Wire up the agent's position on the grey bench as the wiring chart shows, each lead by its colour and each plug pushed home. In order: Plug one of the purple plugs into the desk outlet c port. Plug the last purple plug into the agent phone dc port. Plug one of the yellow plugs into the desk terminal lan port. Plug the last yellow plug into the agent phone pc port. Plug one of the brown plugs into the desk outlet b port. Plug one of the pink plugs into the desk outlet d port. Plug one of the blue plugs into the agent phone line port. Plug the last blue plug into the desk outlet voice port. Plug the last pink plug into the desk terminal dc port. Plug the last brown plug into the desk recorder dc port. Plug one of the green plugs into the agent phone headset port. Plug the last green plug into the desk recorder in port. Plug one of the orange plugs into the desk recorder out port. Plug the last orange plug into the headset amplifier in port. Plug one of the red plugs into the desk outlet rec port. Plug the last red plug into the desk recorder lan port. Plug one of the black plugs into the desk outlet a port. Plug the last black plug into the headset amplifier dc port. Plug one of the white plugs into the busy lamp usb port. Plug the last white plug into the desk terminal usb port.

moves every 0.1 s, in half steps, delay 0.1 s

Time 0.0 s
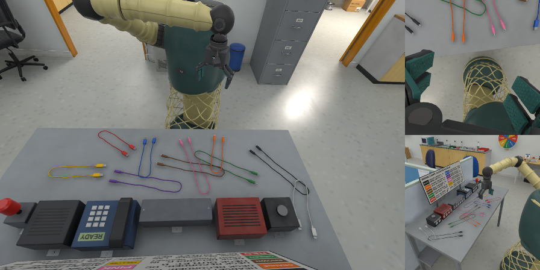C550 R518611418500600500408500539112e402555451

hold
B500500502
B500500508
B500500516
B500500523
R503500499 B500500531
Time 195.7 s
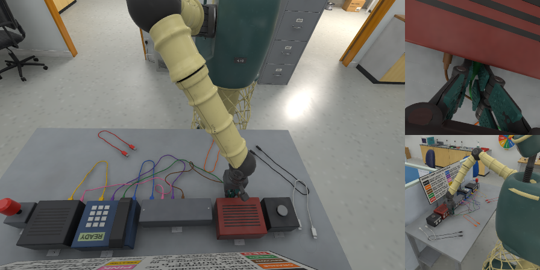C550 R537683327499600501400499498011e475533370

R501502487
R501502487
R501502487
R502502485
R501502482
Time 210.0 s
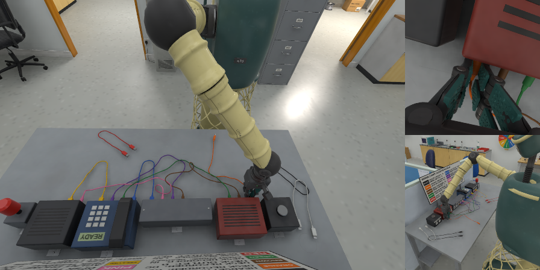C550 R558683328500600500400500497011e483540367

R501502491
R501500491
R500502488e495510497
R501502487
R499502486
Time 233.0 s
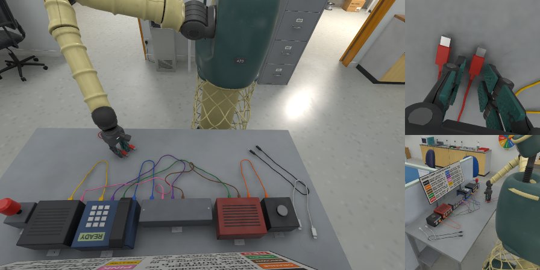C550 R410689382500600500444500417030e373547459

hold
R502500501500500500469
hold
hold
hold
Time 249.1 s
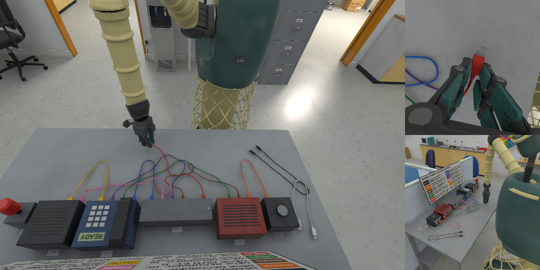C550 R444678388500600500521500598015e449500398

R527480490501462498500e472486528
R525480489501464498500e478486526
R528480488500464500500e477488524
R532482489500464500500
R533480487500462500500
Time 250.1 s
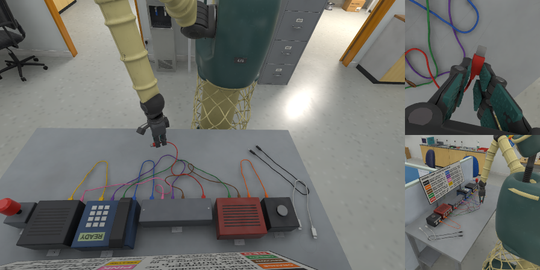C550 R462668380500600501452499588015e439496407

R555490474500464500500
R556494472500464500500
R558498472500462500500e507516481
R558500472501462498500
R559498474499464497500
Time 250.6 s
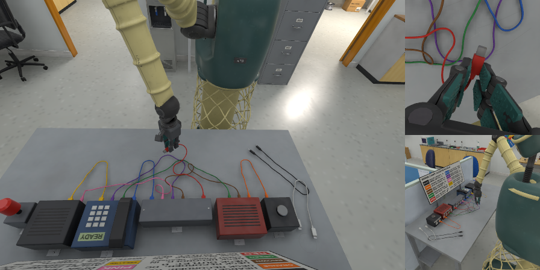C550 R477667373499600500425499566015e441499403

R562498476498464499500
R566496474498462499500e521514475
R567494469500464500500
R560496465500466500500e510522476
R558500460498468499500
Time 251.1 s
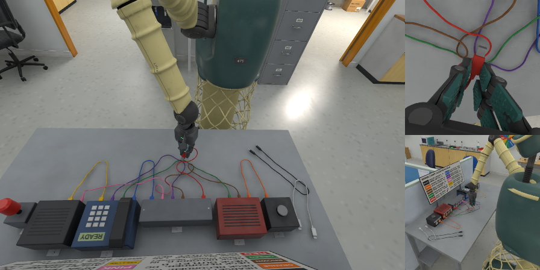C550 R494666366499600500407499536015e447503396

R559504458499472497500
R560504456501476498500
R557506454500478500500e521532468
R552508451498482499500
R549510448498484499500
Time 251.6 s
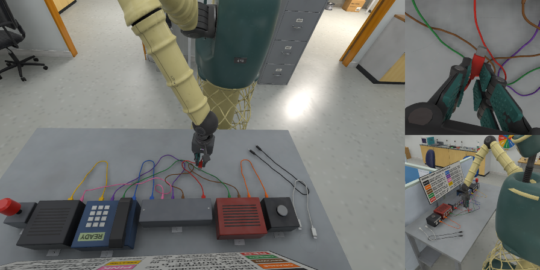C550 R510667354500600501401500512015e452511388

R549512448498486499500e525536468
R551516449498486499500
R547520451500488500500
R541534454500490500500
R531550458498492499500e527554465
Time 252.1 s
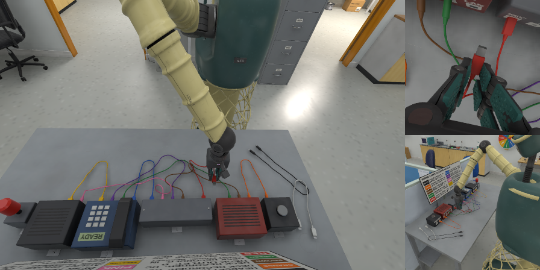C550 R523672340500600501400500500015e461522379

R520554465
R512548472
R505528475
R501510478
R499500486
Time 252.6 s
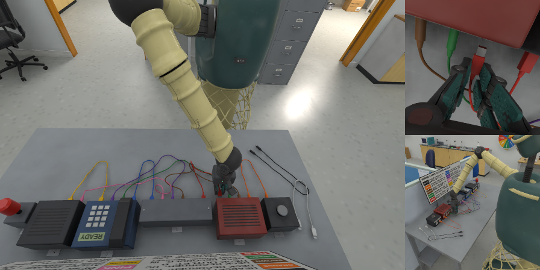C550 R527683331500600500400500497015e465532373

hold
hold
hold
R500498500
R499500497
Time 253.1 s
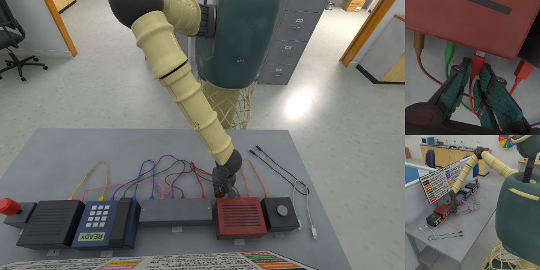C550 R527683330500600500400500497015e465532373

R500500496
hold
R502498497
R501498494
R501500494e494508499
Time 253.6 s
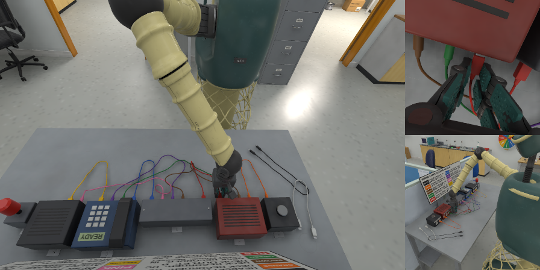C550 R527683329500600500400500497015e465532373

R501502491
hold
hold
hold
R500500496
R501500491
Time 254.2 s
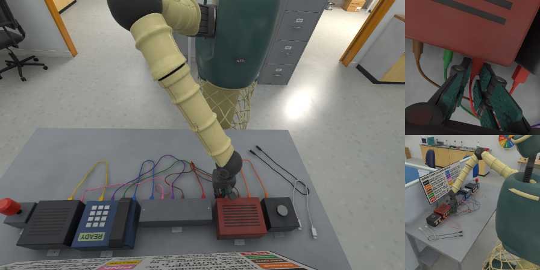C550 R527683328500600500400500497015e464533373

R502500489
R502500489
R501500487
R502500485
R502500485
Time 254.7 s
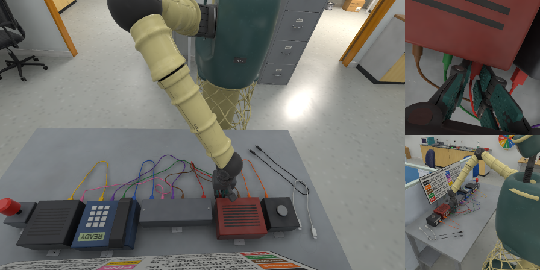C550 R527683327500600501400500497015e464534372

R501500487
R502500485
R500500484
hold
hold
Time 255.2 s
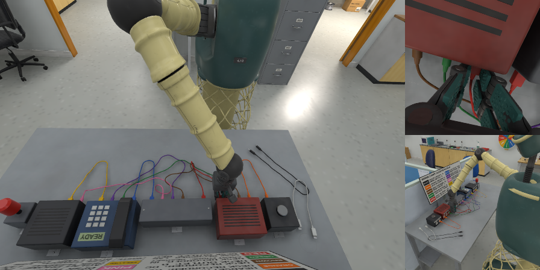C550 R527683326500600502400500497015e463535372

R502500489
R502498497497500501514
R501498498497500501512
hold
hold
hold
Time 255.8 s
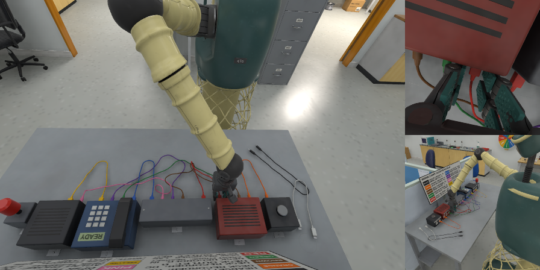C550 R527683326500600500400500497027e464534372

hold
hold
R500482504
R500466512500498500500e483478513
R506460522500486500500
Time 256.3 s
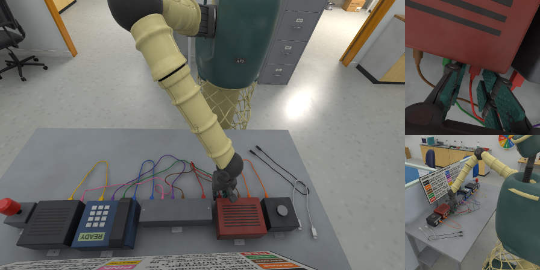C550 R527680326500600500400500497027e463531374

R512464530500472500500
R517472531500464500500
R520480530500462500500
R521482531500462500500e493494505
R522482529502462501500
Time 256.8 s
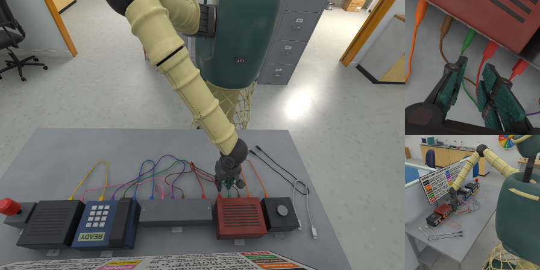C550 R531672334500600499405500469027e461526377

R519486527502462501500
R517490522501462498500
R518494520501462498500
R518498520500462500500e497508498
R518502520500462500500
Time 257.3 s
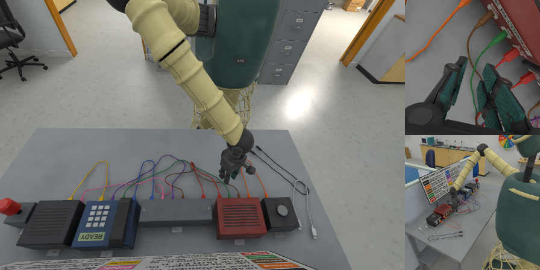C550 R536669341500600500423500437027e460526377

R519504518500464500500
R519502516500462500500
R519502516500462500500e500512496
R518502517500462500500
R518504517500462500500
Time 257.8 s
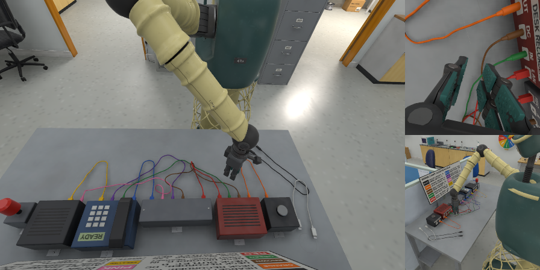C550 R541670346500600500450500414027e461528376

R519504518500462500500
R519504518500462500500e501512494
R518502517500462500500
R516502516500462500500
R518504517500462500500
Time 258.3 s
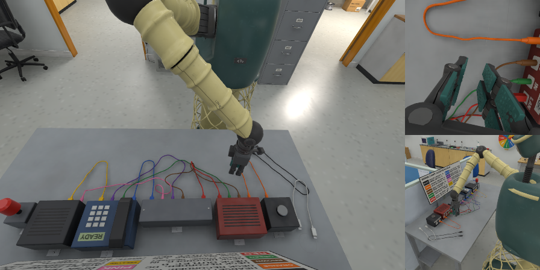C550 R545671350500600500484500401027e463530374

R519504518500462500500e504512493
R520504517500462500500
R519504516501462498500
R519502518501462498500
R518502520500462500500
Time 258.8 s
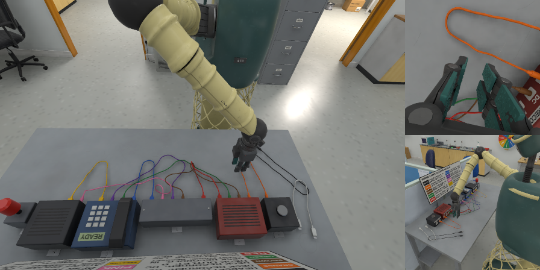C550 R550672355500600500521500402027e465532373

R518502517500464500500e510508494
R518502517500464500500
R518502517500462500500e507510495
R519502518500460500500
R520502517500462500500
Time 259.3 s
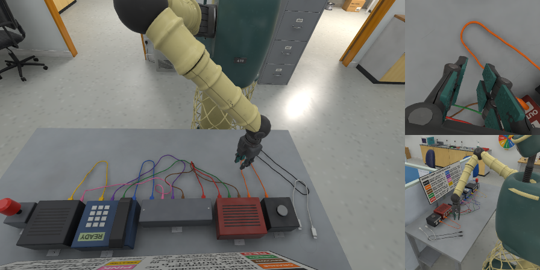C550 R555673360500600500554500416027e468534371

R520504517500462500500
R519504518500462500500e511510493
R517502519500462500500
R515502518500464500500
R518502517500462500500
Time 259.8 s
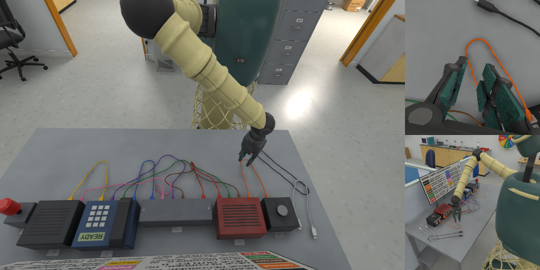C550 R560674365500600500580500440027e472535370

R519502518500462500500e512510495
R519504518500462500500
R516504516500462500500
R517504515500462500500
R520504517500462500500e513510494
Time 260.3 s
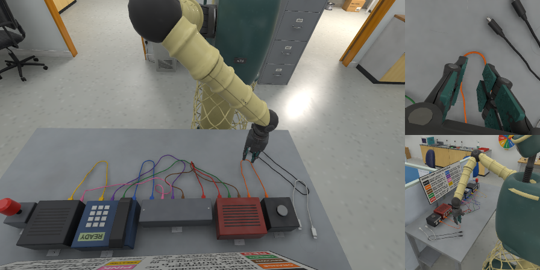C550 R565674369500600500596500473027e477536369

R520504517500462500500
R518504517501462498500
R518502517501462498500
R520502517500464500500e516506496
R520502517500464500500
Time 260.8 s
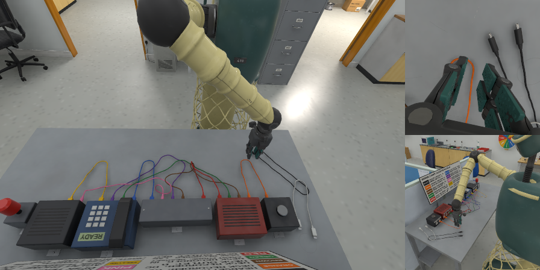C550 R570675374500600500600500509027e481538367

R518502517500462500500
R518502517500462500500e515506497
R518502517500462500500
R519502518500462500500
R520502517500462500500e519504495
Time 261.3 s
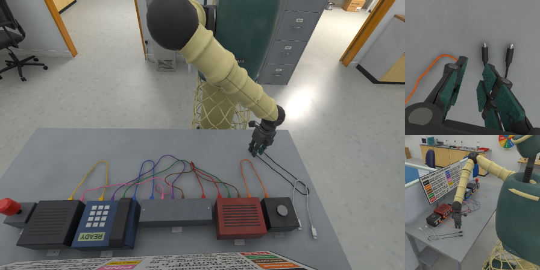C550 R575676378500600500590500544027e486539367

R519504518500462500500
R516510516500466500500
R513516514500472500500e516516496
R508524507500484500500
R502528501
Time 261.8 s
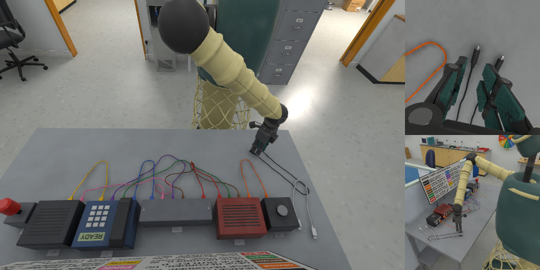C550 R579679383500600500573500569027e491543365

R500518500
hold
R500500500
hold
hold
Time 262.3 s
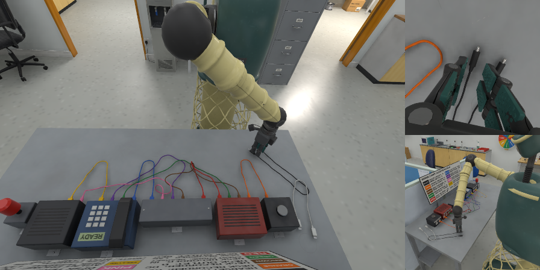C550 R579682382500600500572500569027e492544365

hold
R499506502
R496516502500498500500
R497526501
R499530502e504526493
R501524503
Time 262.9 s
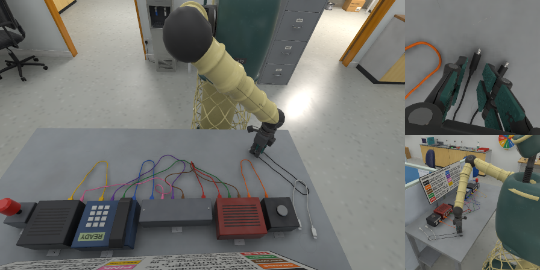C550 R579687383500600500572500570027e493548364

R501516503
R499508502
hold
hold
R500502500500500500490
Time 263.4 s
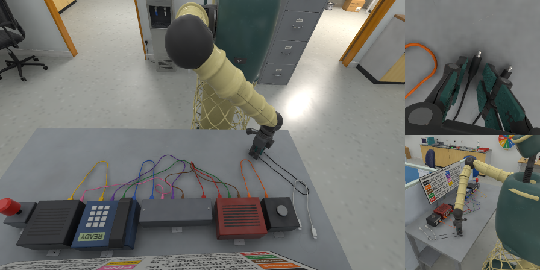C550 R579689383500600500572500570027e494549364

R500502500500500500490
R500502500500500500476
hold
hold
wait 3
R496486502500506500500
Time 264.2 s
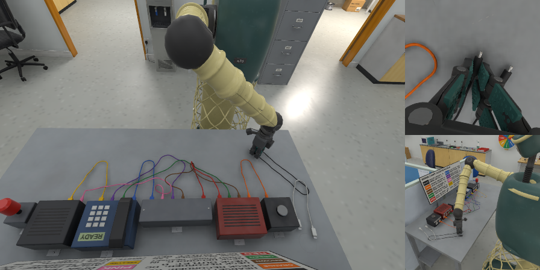C550 R579689383500600500572500570011e494549364

R493470505500512500500
R484454507500522500500e472468509
R477448507500532500500
R471454506500536500500
R471466506502536501500
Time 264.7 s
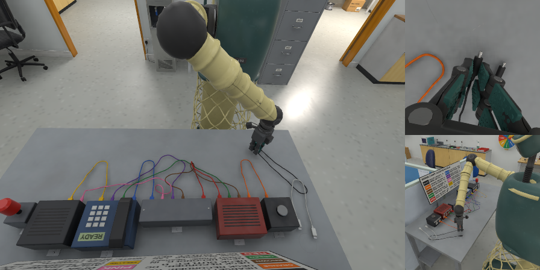C550 R575679384500600500584500554011e486540366

R472470504502538501500e464480509
R473472503502538501500
R473474503500538500500
R472476504500538500500e469480514
R472476504500536500500
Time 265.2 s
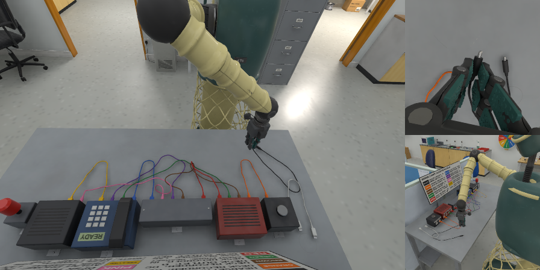C550 R567672385501600500598499521011e477534369

R471478502500536500500e467484513
R471482502501538503500
R471486502501538503500
R472486500500538500500e465490512
R469488501500538500500
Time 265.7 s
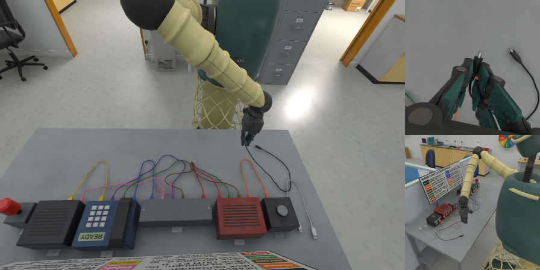C550 R559666386500600500599500486011e468530373

R468492500500536500500
R470492496500538500500e468494511
R471492497502538501500
R469492498502536501500
R469492498499538502500e469492514
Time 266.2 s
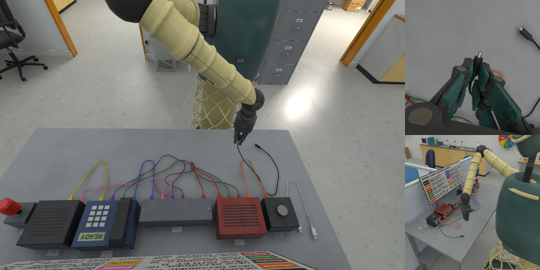C550 R550664385500600501588500452011e459527376

R470494499499538502500
R471494497500538500500
R473494496500538500500
R471494497500536500500e469496514
R470496496500536500500
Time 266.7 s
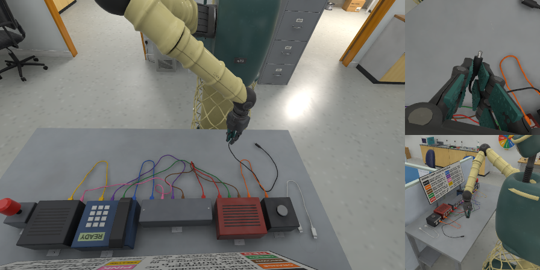C550 R542662384500600500565500424011e451526380

R469496493500538500500
R470496492501538503500e469498514
R471494490501538503500
R468494488500538500500
R467496485500538500500
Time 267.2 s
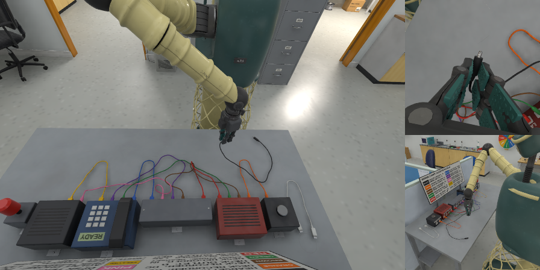C550 R534661382500600500534500406011e442525385

R468498484500538500500e468502516
R471498483499536502500
R471500486499536502500
R470502487500538500500e472504516
R470502487500538500500
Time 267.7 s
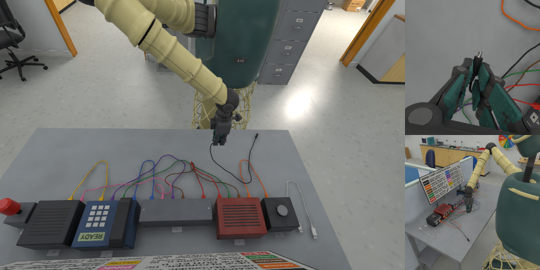C550 R525661378500600500499500400011e434525389

R469500486500538500500
R470498485499538502500e472504516
R472498481499536502500
R471500478500536500500
R472502477500538500500
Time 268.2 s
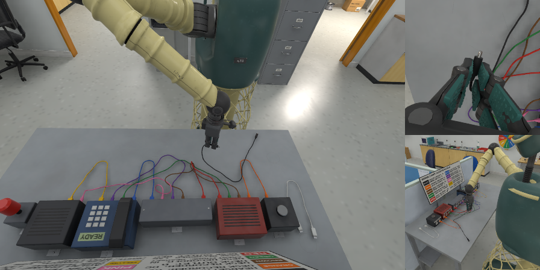C550 R517661373500600500464500407011e426526394

R473504475500538500500
R476506474499538502500e484508507
R478506471499538502500
R480504470500536500500
R483502469500536500500
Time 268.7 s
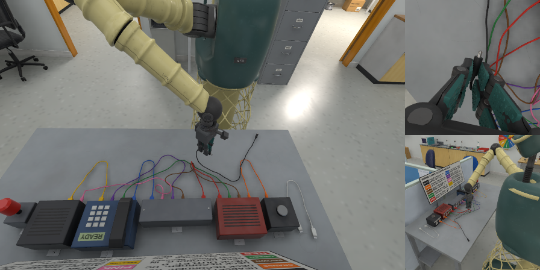C550 R510662366500600500433500425011e422528396

R483502469500538500500
R481504468500538500500e492508502
R481506466500538500500
R481506466499538502500
R481506466499538502500e497506501
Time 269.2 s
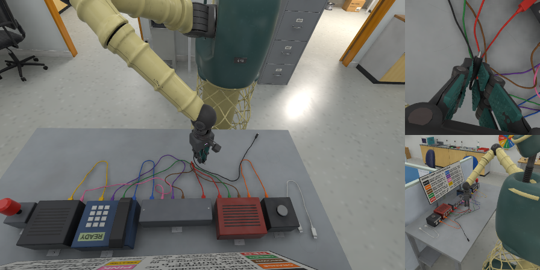C550 R505664357500600500411500454011e421529396

R480506463500538500500
R482512455500536500500
R485520443497534501500
R496530440497528501500e518524473
R501536443500522500500
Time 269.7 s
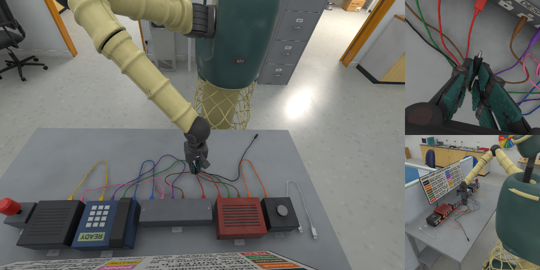C550 R500668344500600500401500486011e423533392

R501542447500516500500
R498548455498510499500
R499552467e517538475
R500550477
R500530488
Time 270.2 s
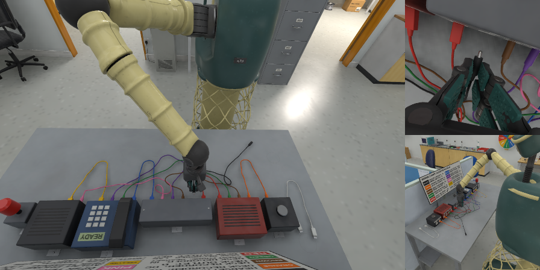C550 R500680332500600501400500497011e429543385

hold
hold
R503498502
R502500501
R501502491
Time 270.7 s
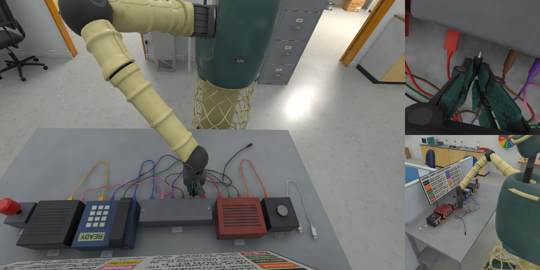C550 R500683331500600500400500497011e430543384

R500502479500502500500
R501502482
hold
R501500498
Re496506500
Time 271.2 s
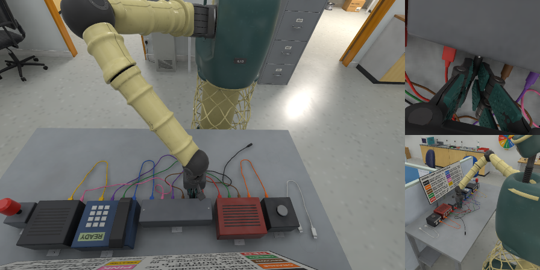C550 R500683328500600500400500497011e431544383

hold
hold
hold
R498498499
R497498498
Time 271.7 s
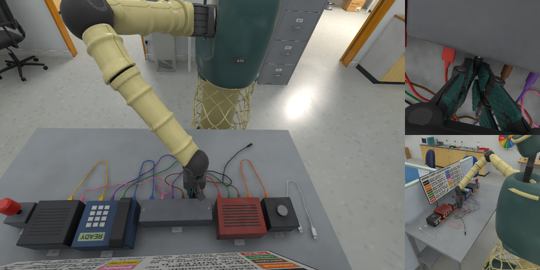C550 R500683328500600500400500497011e430545383

R497498498
R498498496
R499498495
R501498494
R502500492
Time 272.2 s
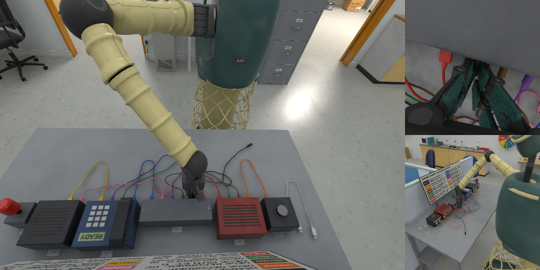C550 R499683327500600500400500497011e430545383

R500502488
hold
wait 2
R500500493
R499500490
R498500487
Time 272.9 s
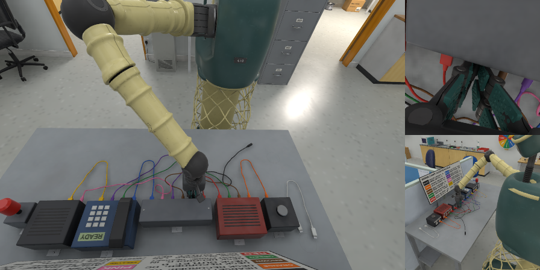C550 R500683326500600500400500497011e430545383

R499500486
R499500486
R500500488
R499500486
hold
